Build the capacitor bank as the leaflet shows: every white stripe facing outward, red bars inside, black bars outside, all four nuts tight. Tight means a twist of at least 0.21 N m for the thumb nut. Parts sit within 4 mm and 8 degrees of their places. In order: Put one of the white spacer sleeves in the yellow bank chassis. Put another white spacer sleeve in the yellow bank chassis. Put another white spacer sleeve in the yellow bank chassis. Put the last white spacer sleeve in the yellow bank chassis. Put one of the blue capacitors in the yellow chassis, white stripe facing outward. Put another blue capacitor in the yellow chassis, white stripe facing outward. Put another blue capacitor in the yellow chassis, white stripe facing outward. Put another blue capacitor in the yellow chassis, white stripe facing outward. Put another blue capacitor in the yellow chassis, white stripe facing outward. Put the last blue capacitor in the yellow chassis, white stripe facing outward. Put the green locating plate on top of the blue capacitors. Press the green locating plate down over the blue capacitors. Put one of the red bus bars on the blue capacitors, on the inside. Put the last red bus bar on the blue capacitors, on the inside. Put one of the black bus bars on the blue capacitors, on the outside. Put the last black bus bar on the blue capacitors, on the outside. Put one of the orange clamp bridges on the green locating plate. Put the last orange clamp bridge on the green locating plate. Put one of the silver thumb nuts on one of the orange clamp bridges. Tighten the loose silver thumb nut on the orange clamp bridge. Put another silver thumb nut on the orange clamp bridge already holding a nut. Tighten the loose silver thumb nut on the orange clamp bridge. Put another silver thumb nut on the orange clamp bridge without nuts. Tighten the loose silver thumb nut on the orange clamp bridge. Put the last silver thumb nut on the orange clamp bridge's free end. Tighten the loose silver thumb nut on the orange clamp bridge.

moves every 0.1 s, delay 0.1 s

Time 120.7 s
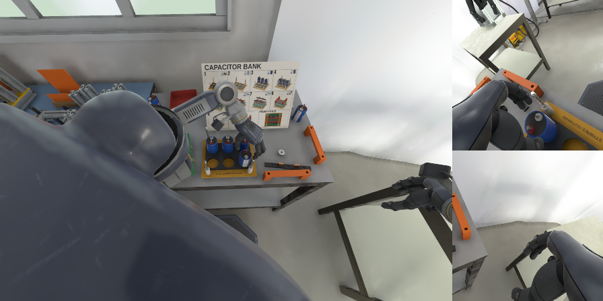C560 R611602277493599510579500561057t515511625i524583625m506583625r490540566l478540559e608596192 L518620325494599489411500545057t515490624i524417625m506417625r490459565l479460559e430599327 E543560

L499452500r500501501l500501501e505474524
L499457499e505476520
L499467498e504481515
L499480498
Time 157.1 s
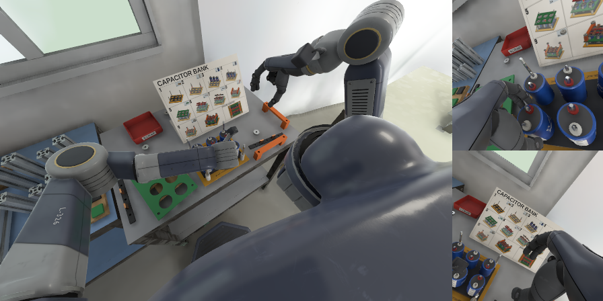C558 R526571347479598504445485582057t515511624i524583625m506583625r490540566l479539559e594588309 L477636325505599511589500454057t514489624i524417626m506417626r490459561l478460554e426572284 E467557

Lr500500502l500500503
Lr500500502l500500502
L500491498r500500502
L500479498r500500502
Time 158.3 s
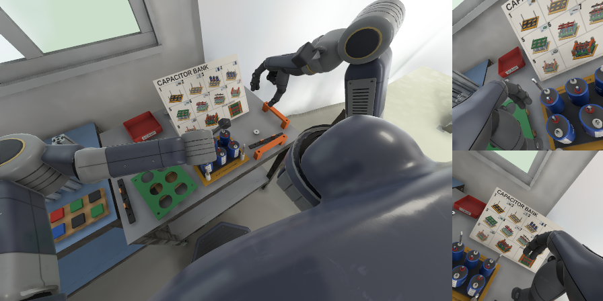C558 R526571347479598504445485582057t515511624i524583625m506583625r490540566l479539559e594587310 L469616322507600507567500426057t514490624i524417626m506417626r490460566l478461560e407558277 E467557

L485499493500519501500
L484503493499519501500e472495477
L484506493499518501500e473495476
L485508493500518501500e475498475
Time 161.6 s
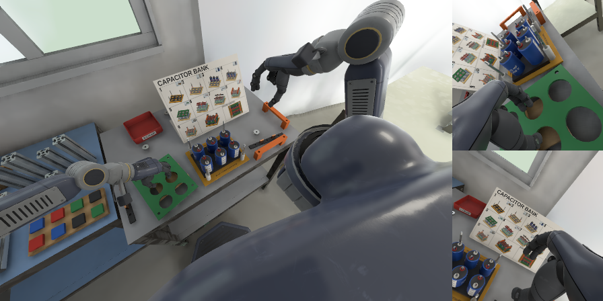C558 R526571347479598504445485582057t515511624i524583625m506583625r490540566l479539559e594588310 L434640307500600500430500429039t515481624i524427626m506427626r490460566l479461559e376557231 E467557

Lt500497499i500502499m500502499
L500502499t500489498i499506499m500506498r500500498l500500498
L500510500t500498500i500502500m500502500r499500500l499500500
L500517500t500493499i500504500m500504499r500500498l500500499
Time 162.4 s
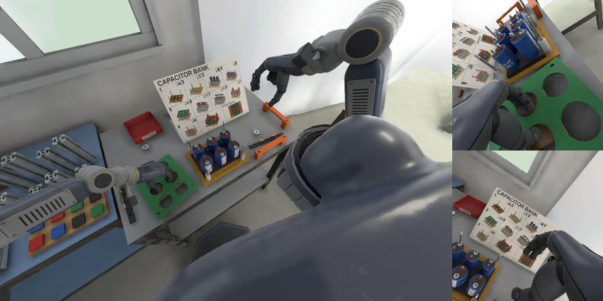C558 R526571347479598504445485582057t515511624i524583625m506583625r490540566l479539559e594588309 L435648307500600500429500429032t515477624i524429626m506429625r490460566l479461559e376563232 E467557

hold
Lt500495500i500507500m500505500
hold
Lt500495500i500507499m500505500
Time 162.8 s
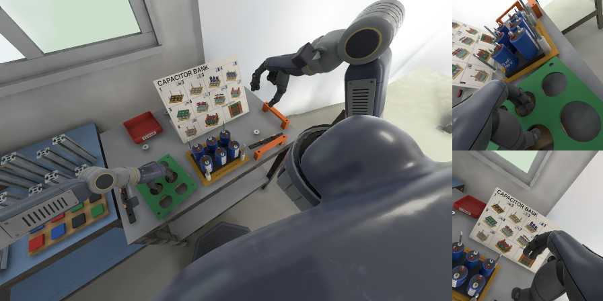C558 R526571347479598504445485582057t515511624i524583625m506583625r490540566l479539559e594588309 L435648307500600500430500429025t515474624i524434626m506432625r490460566l479461559e376563232 E467557

Lt500496500i500507499m500505500
L500500499t500496500i500506500m500505500
Lt499496500i499500500m500505500
Lt499501500m500505500
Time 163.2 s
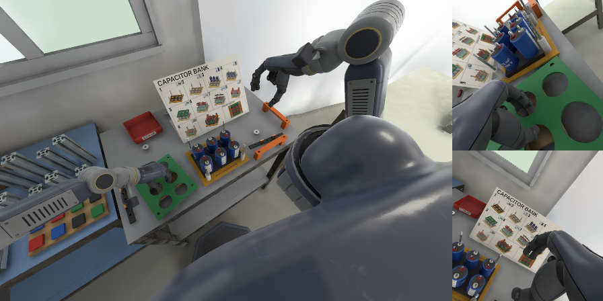C558 R526571347479598504445485582057t515511624i524583625m506583625r490540566l479539559e594588309 L435648307500600500430500429017t515471625i524439626m506438625r490460566l479461559e376563232 E467557

Lt500499500i499501500m500501500
Lt501490497i499508498m500504498r500500499l500500499
Lt502483495i499511497m499506496r500500497l501500497
Lt501489497i500507498m500504498
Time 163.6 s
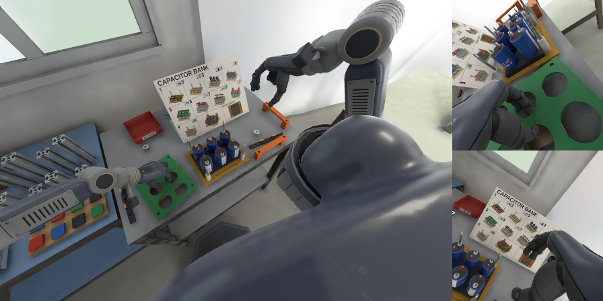C558 R526571347479598504445485582057t515511624i524583625m506583625r490540566l479539559e594588309 L435649307500600500430500429015t515469624i523440625m506439625r490460565l479461558e376563232 E467557

Lt501488497i499507498m500505498r500500497
Lt501486496i499508498m500506498r500500497l501500498
Lt501484495i498509497m499507497l501500498
Lt502483495i499510497r500500497l500500498
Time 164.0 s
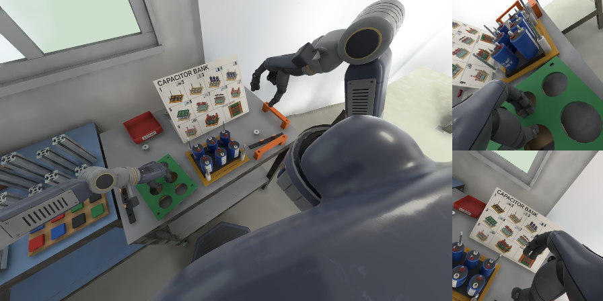C558 R526571347479598504445485582057t515511624i524583625m506583625r490540566l479539559e594588309 L435649307500600500430500429014t515469624i524440626m506439625r490460561l480461555e376563232 E467557

Lm499508497r500500497l500500498
Ll500500498
L500498498t502482494r500499498l500499498
L500491498e500492501
L500484499i498510496l500499499e499488499
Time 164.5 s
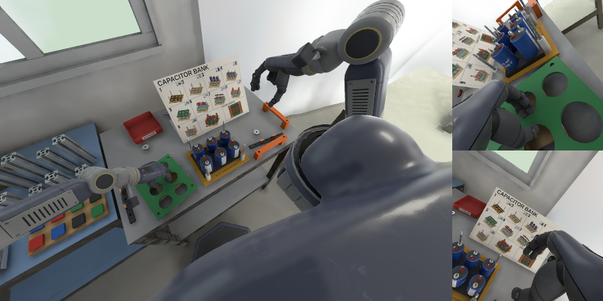C558 R526571347479598504445485582057t515511624i524583625m506583625r490540566l479539559e594588309 L435648307500600500430500429014t515469624i524440626m506439625r490460558l479460552e376562232 E467557

L501481499t502479493i497512496m500509496r499499499l500499499e499489498
L501482498t502477492m499510495e499489498
L500488499l500499499
Li498513495m499510495r500499499
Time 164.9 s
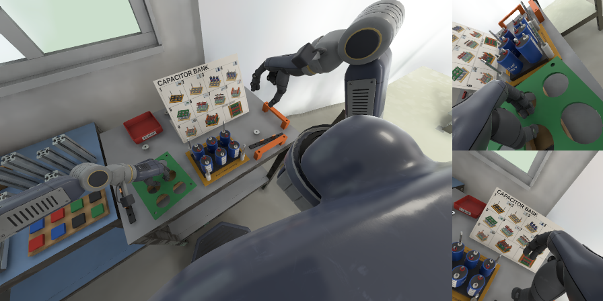C558 R526571347479598504445485582057t515511624i524583625m506583625r490540566l479539559e594588309 L435641307500600500430500429014t515469624i523440626m506440625r490459557l478459551e376557231 E467557

Lt503478492
hold
hold
hold
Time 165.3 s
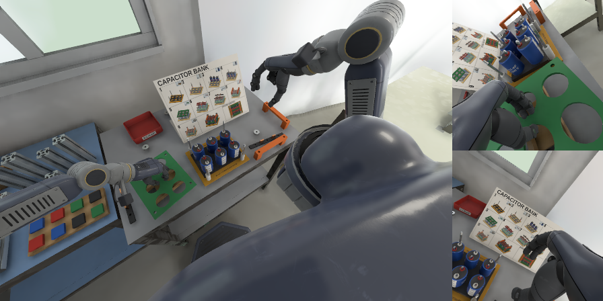C558 R526571347479598504445485582057t515511624i524583625m506583625r490540566l479539559e594588309 L435641307500600500430500429013t515469624i523440626m506440625r490458556l478458551e376557231 E467557

L501499499
hold
hold
hold
Le500510497
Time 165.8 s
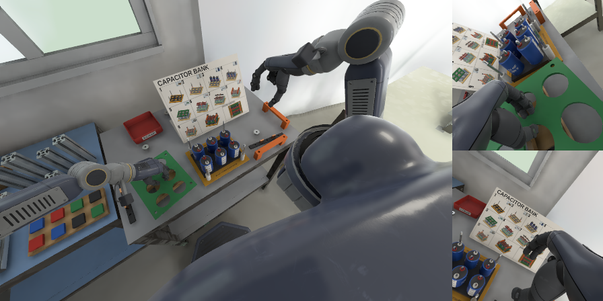C558 R526571347479598504445485582057t515511624i524583625m506583625r490540566l479539559e594588309 L435641307500600500430500429013t515469624i523440626m506440625r490458556l478458551e376557231 E467557

Le499524490
L501498499500500500500e500535486
Le503541485
Le506541486
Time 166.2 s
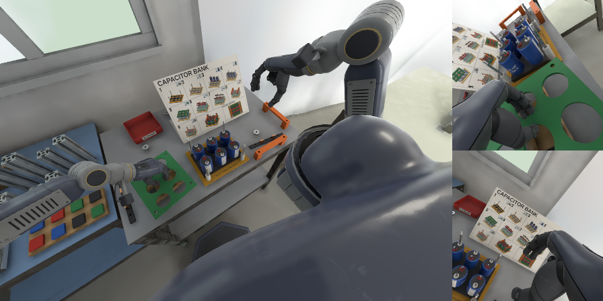C558 R526571347479598504445485582057t515511624i524583625m506583625r490540566l479539559e594588309 L435641307500600500429500429013t515469624i523440626m506440625r490458556l478458551e376571226 E467557

Le509541487
L500499499e512541489
Le515541491
Le518540493
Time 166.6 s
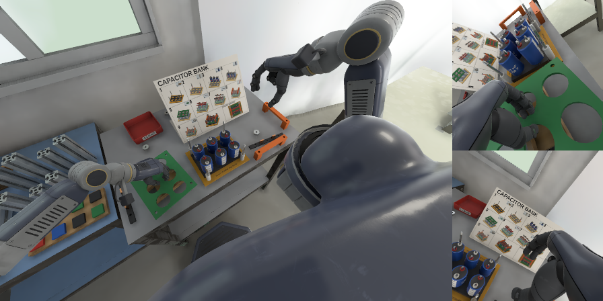C558 R526571347479598504445485582057t515511624i524583625m506583625r490540566l479539559e594588309 L435641307500600500430500429013t515469624i523440626m506440625r490458556l478458551e381589221 E467557

Le521538495
Le524536497
Le522530499
hold
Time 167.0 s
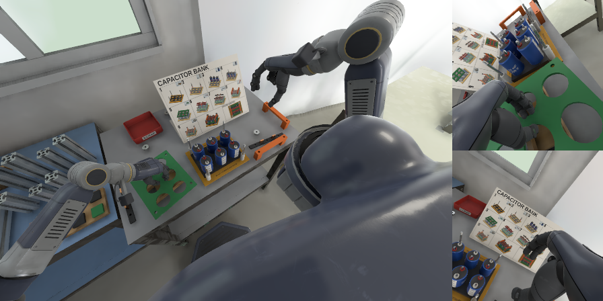C558 R526571347479598504445485582057t515511624i524583625m506583625r490540566l479539559e594588309 L435641307500600500430500429013t515469624i523440626m506440625r490458556l478458551e391605219 E467557

hold
hold
R506504503500501500500 L503489501500498500500
R512510509500503500500 L507478503500496500500
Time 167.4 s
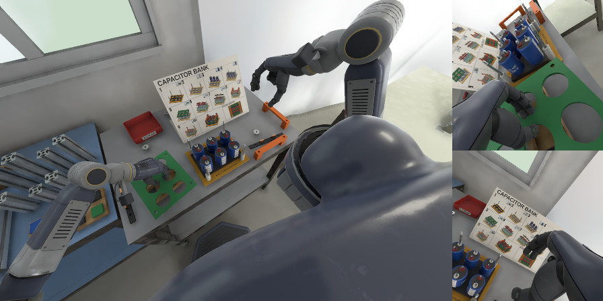C558 R526571347479598504445485582057t515511624i524583625m506583625r490540566l479539559e594589309 L435641307500600500430500429013t515469624i523441626m506440625r490458556l478458551e391605219 E467557

R519516515500505500500 L512466506500493500500m500509496r500499499
R525520519500506500500 L515458509500490500500
R528523521501507500500 L517452510500489500500
R528524522501507500500e494520481 L517449510500488500500
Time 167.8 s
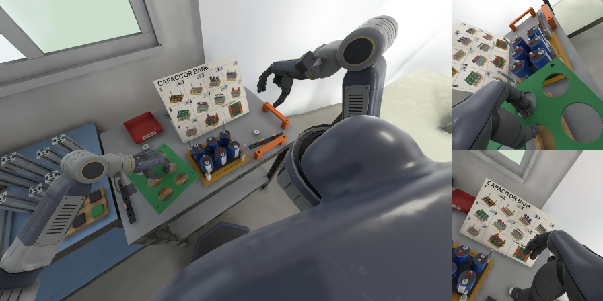C558 R535579355479598505451485586057t515511624i524583625m506583625r490540566l479539559e592598302 L440626311500600500439500421013t515469624i523441626m507440625r490457556l478458551e388599229 E467557

R527523521500507500500e495515483 L518450510500487500500
R525521519500506499500e495513487 L520453511500486500500
R520516514501505499500 L522466513500484500500
R514511509501504500500e492510497 L524480515501482500500
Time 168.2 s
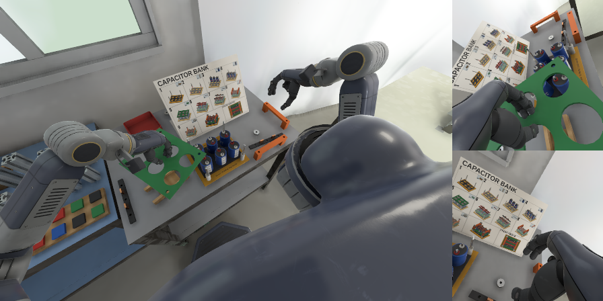C558 R547590365480598507460485591057t515511624i524583625m506583625r490540566l479539559e590604296 L450604317500600499459499409013t515469624i523441626m507440625r490457556l478458551e388587245 E467557

R507506504e494507501 L525494516501481500500
Re497503502 L525503516500481500500
L525509515500481500500
L526511514501481500500
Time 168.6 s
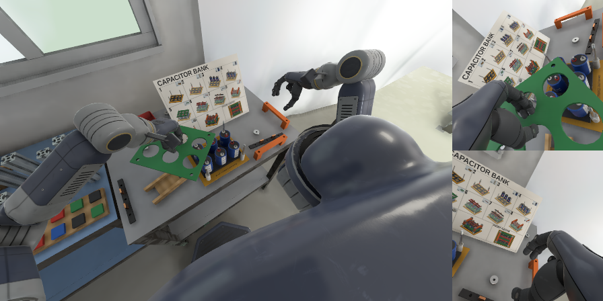C558 R549591367480598508462485591057t515511624i524583625m506583625r490540566l479539559e588606295 L459604324500600499483499402013t515469624i523441626m507440625r490457556l478458551e395583260 E467557

L526512514501482500500
L526512514500482500500
L525513515500481500500e532497526
L525512516501481500500e534497524
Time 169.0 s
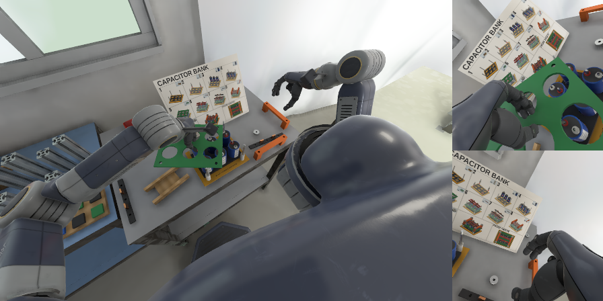C558 R549591367480598508462485591057t515511624i524583625m506583625r490540566l479539559e588606295 L471610331500600499510499401013t515469624i523441626m507440625r490457556l478458551e408583272 E467557

L525511515501481500500e536498522
L526512514500481500500e539499520
L526511515500482500500e541498518
L524511515501483500500e540497515
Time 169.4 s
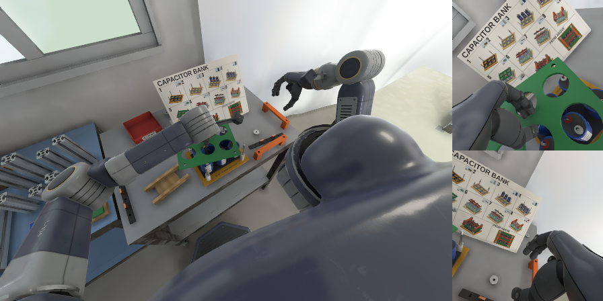C558 R549592367480598508462485591057t515511624i524583625m506583625r490540566l479539559e588606295 L482616338500600499538499408013t515469624i523441626m507440625r490457556l478458551e425583281 E467557

L519508512501486500500
L514505508500490500500
L508502504501494500500
hold
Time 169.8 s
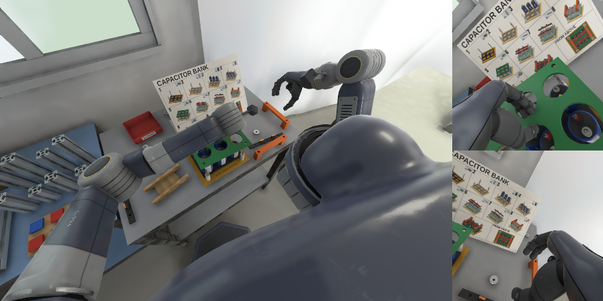C558 R548591366480598508462485591057t515511624i524583625m506583625r490540566l479539559e588606295 L489620344500600499555500417013t515469624i523441626m507440625r490457556l478458551e436582284 E467557

hold
hold
L500498499t504477491
hold
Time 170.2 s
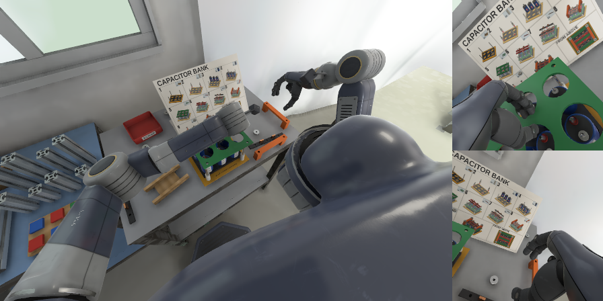C558 R548591366480598508462485591057t515511624i524583625m506583625r490540566l479539559e588606295 L490620344500600500556501417013t515469624i523441626m507440625r490457556l478458551e436582284 E467557

hold
hold
hold
L499498498
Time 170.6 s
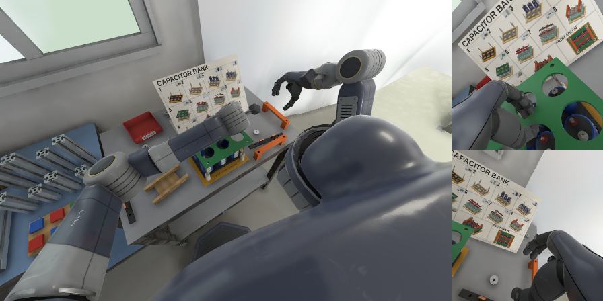C558 R548591366480598508462485591057t515511624i524583625m506583625r490540566l479539559e588606295 L490620344500600500556500417013t517468624i523440626m507440625r490457556l478458551e436582284 E467557

hold
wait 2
L499500498t502478492m499508497
L499502498501501500500
L498503499502501499500
